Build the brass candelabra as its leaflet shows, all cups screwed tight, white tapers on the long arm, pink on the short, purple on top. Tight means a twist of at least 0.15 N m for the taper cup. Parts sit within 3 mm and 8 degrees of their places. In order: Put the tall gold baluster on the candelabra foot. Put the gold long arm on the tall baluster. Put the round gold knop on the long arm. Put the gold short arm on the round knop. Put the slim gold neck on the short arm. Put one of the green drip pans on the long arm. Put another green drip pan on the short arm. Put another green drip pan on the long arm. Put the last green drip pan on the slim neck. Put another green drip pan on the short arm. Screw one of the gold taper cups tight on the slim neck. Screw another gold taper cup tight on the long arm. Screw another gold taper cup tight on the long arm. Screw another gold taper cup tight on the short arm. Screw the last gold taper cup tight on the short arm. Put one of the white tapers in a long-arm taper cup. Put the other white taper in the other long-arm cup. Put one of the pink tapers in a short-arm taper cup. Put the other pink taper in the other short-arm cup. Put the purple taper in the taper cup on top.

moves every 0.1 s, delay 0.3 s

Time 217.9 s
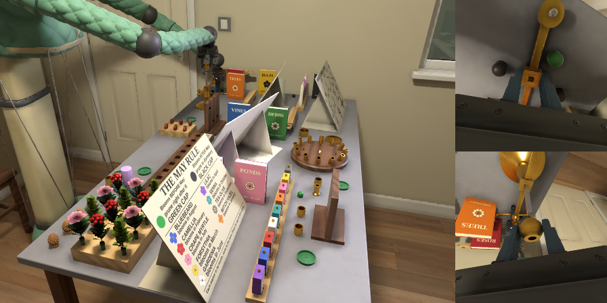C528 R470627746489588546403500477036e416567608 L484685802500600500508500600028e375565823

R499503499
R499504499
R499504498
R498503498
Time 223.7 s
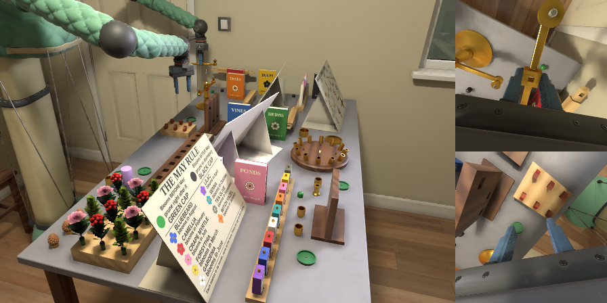C528 R447636661500600501414500448051e411551542 L459635795500600500507500600028e350534845

B524452551
B527447556
B530442562
L499498500 B531440563
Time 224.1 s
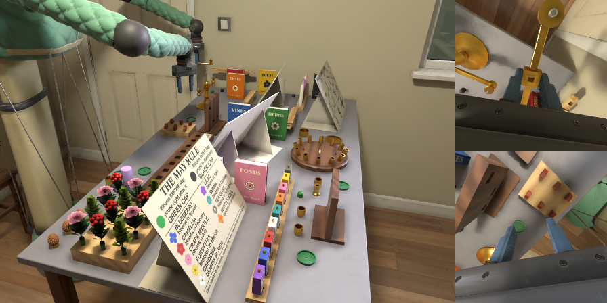C528 R451636663500600500419500441051e423551540 L452635798500600500499500600028e340534838

B532438566
B531441564
B529444560
B526448555
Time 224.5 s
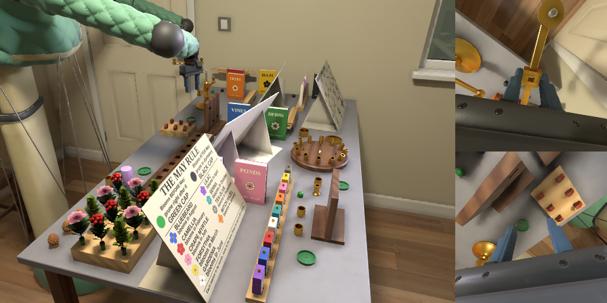C528 R458636667500600501430500428051e452551543 L436635800500600500481500598028e319534821

B522456547
B517464538
B513473528
B508484517
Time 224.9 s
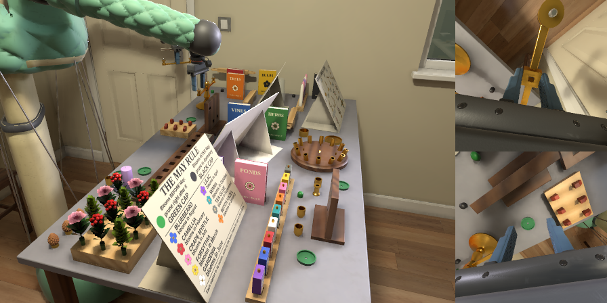C528 R465636673500600500444500417051e481551550 L420635801500600500465500594028e301534801

hold
hold
hold
hold
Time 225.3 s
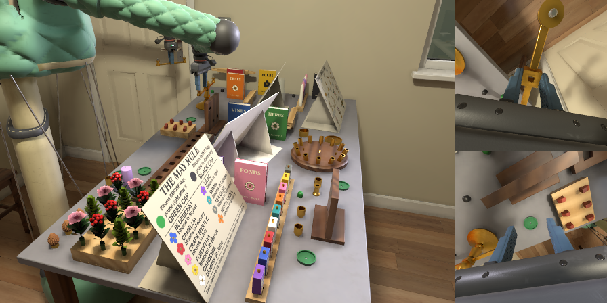C528 R468636676500600500451500413051e494551556 L412635799500600500457500590028e293534790

hold
hold
hold
hold
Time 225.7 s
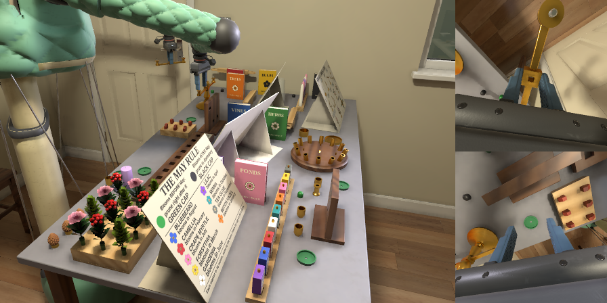C528 R468636677500600500451500413051e494551556 L411635800500600500457500590028e293534790

hold
R500486497500504500500 L507491492500502500500
R504474493500509500500 L517485483500505500500
R513465483500515500500 L530483472500509500500
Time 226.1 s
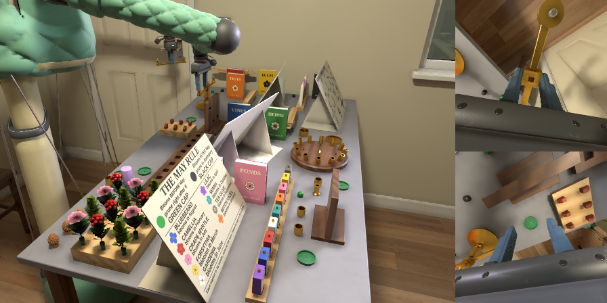C528 R468636677500600500451500413051e494551555 L412635800500600500457500590028e293534790

R520465472500520500500 L539485465500512500500
R528467460500525500500 L546487459500515500500
R533473452500528500500 L548489458500517500500
R536481447500531500500 L549491457500519500500e553521497
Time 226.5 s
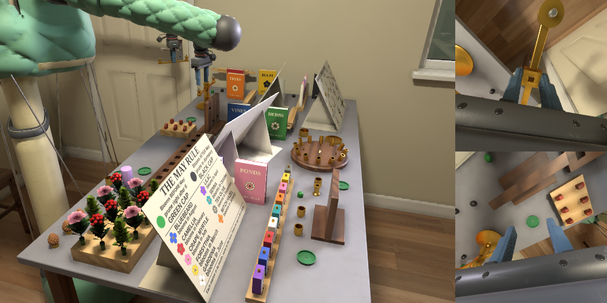C528 R471625673500600500438500421051e496546547 L420631792500600499465501594028e301538790

R537488447500532500500 L548491458501519499500
R537491445500535500500 L549491457500520499500
R536493445500536500500e490495452 L546491457500519500500
R537495445500538500500e489494455 L545492460500517499500
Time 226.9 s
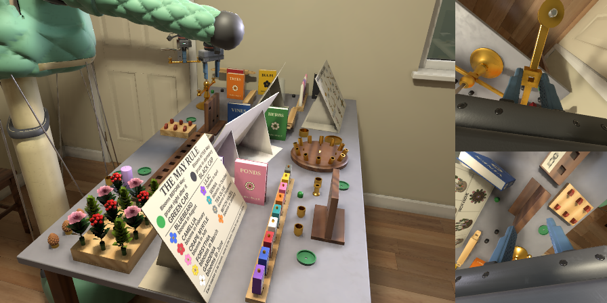C528 R486616653500600501412500453051e495542524 L441628775500600500490500599028e320546789

R539496446500539500493 L543493464500515499500
R540498445500541500500 L537494469500512500500
R541499445500542500500 L530493473500509500500
R538500445499542500500 L520494481500505499500
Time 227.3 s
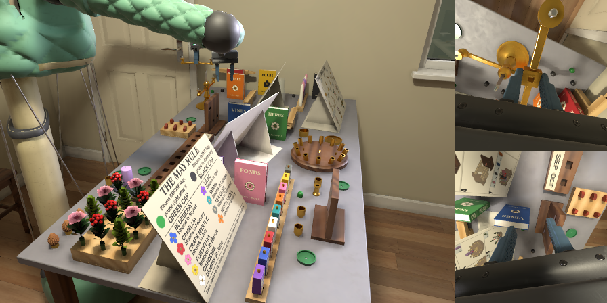C528 R500614633500600501400500497051e491540507 L458625760500600500513500599028e335551787

R536498447499542500500e487495471 L512496487500503499500
R538498445500544500500 L505497494
R538498446500543500500 L501497498
R540499445500544500500
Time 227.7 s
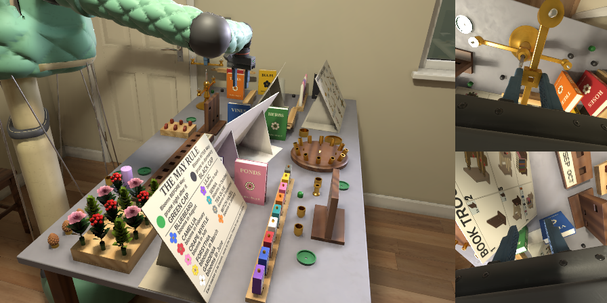C528 R518614607500600500421500561044e482537485 L472624749500600499527500596028e350555782

R541498447499544499500
R541497447499543499500e492496487
R541498444500544500500e493496489
R539500446500543500500e494497491 L499498500
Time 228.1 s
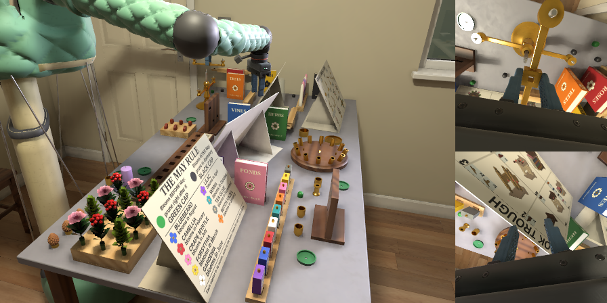C528 R535614584500600501473499596044e475535472 L473624748501600499528500596028e351555782

R536505449500542500500
R537509448499542499500
R537512448499540499500
R537517449500539499500
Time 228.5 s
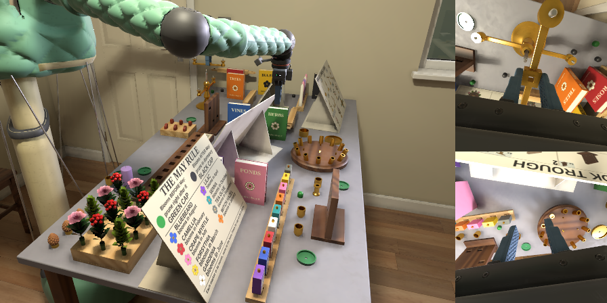C528 R550614564500600500527500596044e471533467 L473624748501600499528500596028e351555782

R534523452500538500500
R532533454500537500500
R529540460500535499500
R523545469499532499500e512520525
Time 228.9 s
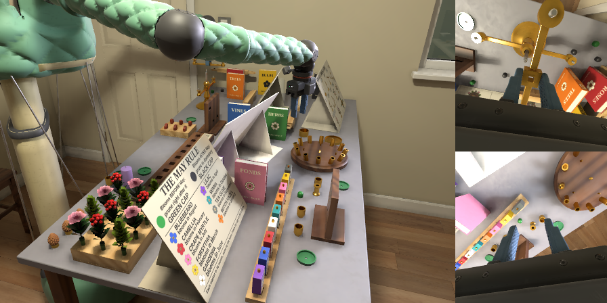C528 R567621540500600500581500559044e469536464 L473624748501600500528500596028e351555782

R517548476499530499500
R512548485499526499500
R508548490500523499500
R504545494500519499500
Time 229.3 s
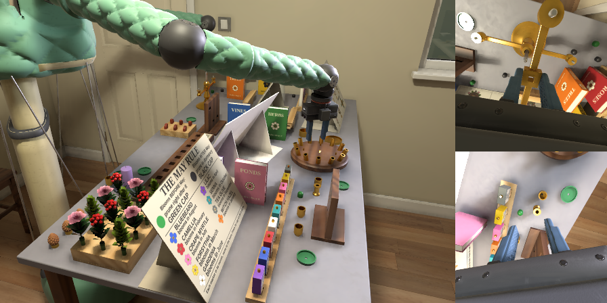C528 R578636525499600500598501518044e471541468 L473624748501600500528500596028e351555782

R501538497500515500500
R500528499499511500500
R499519500499507499500
R499508501500503499500
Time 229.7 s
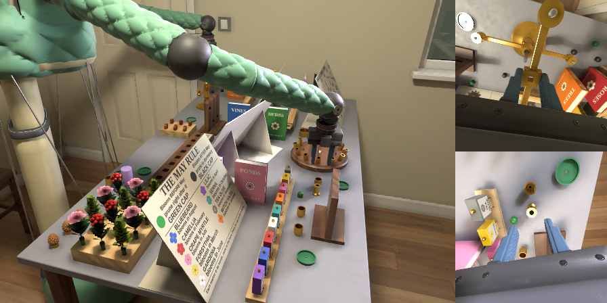C528 R582656520500600501599501484044e473550476 L473624748501600500528500596028e350555782

hold
hold
hold
hold
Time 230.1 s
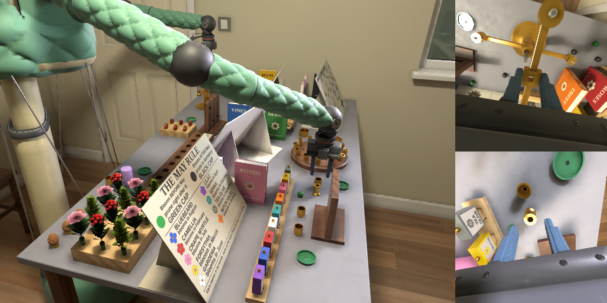C528 R583666519500600500596500472044e474555481 L473624748501600500528500596028e350555782

hold
R498497502 L498499502
hold
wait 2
L498498500
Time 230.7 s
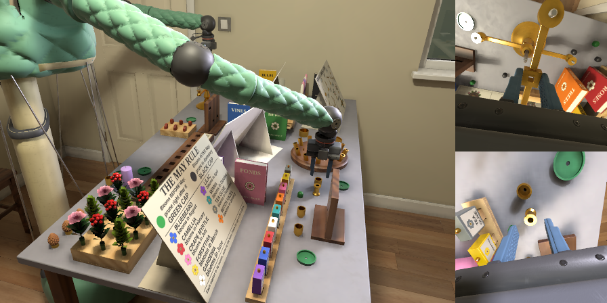C528 R583666520500600500596500472044e474555481 L473624748501600500528500596028e350555782

L496498499
L495499498
L494500497
L494500497
L494500497
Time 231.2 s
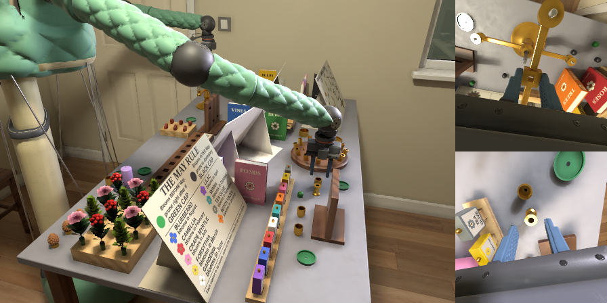C528 R583666520500600500596500472044e474555481 L472624748501600500528500596028e350555782

L494500498
L495502499500500501500
L496503500
L497503499
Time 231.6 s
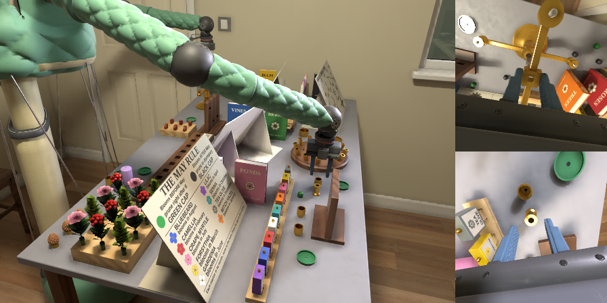C528 R583666520500600500596500472044e474555481 L471625746501600500528500596028e348556782

L497503500
L498503500
L498503500
L499503500
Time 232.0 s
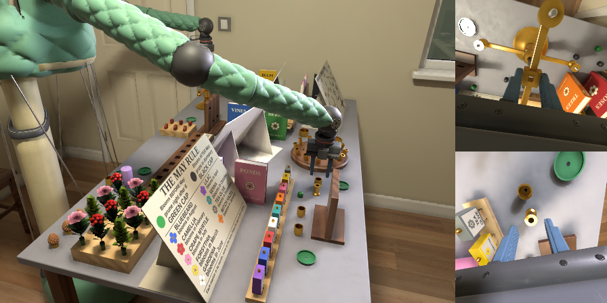C528 R583666520500600500596500472044e474555481 L470627746500600500528500596028e348556782

L499503500
L499503499e509502497
L498504499
L498503501
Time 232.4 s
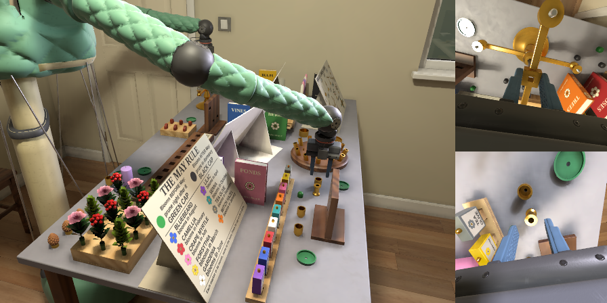C528 R583666520500600500596500472044e474555481 L470630746500600500528500596028e348557781

L498503501
L498503501
L498503500
L499503500
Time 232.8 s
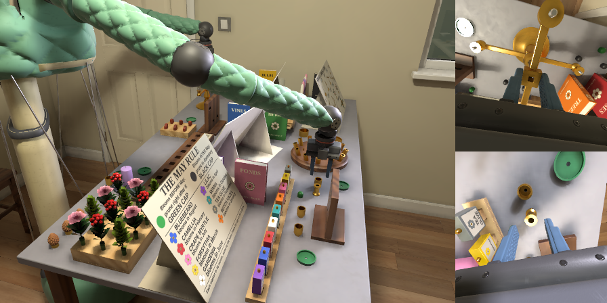C528 R583666520500600500596500472044e474555481 L469632746500600500528500596028e349558781

L499504500
L499504500
L499504501
hold
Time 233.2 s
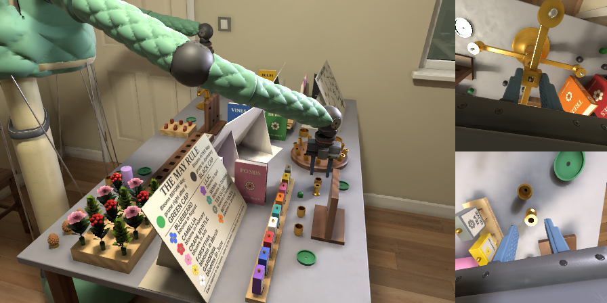C528 R583666520500600500596500472044e474555481 L469634745500600499528501596028e349558781

hold
L498497501501500499500
hold
hold
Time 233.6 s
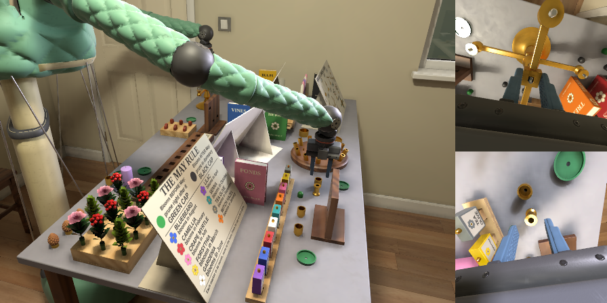C528 R583666520500600500596500472044e474555481 L470636745500600499528501596028e349559781

L498508502
L498517502
L498522502
L499520501
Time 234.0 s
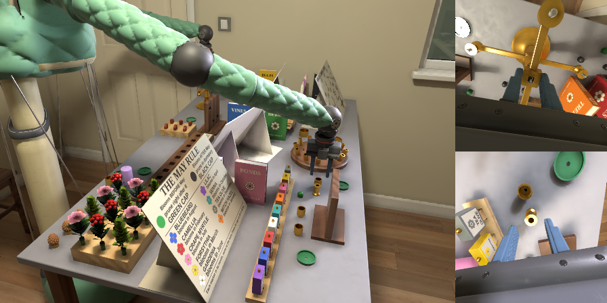C528 R583666520500600500596500472044e474555481 L469636745500600500528500596028e349560781

L499515502
L498510502500500500515
hold
hold
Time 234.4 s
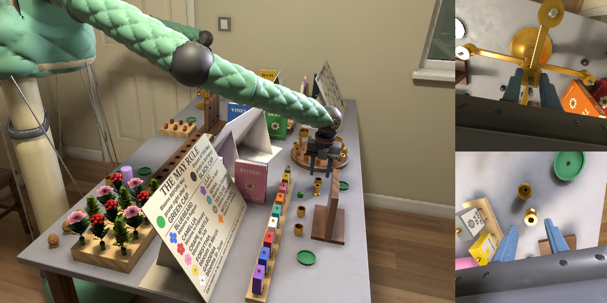C528 R583666520500600500596500472044e474555481 L470645745500600500528500596028e349563779

L499499500
R498499500
R498509498
R497519497
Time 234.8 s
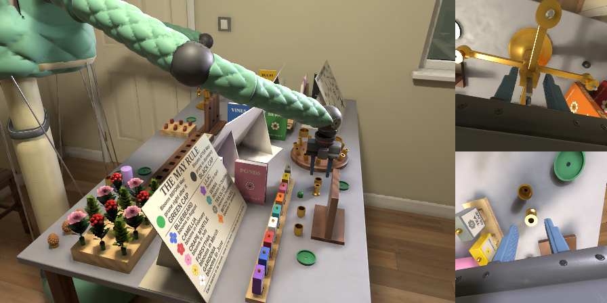C528 R583666520500600500596500472044e474555481 L469647746500600500528500596043e349564779

R497527497
R498530498
R497526499499501499500
R497520501
